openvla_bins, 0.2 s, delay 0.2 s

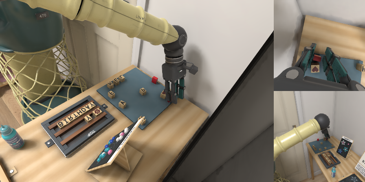R 155 19 679, 13 85 51, -75 42 -51, 32. Camera 536, 10 -69 -71

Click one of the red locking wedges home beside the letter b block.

128 128 128 128 128 128 73
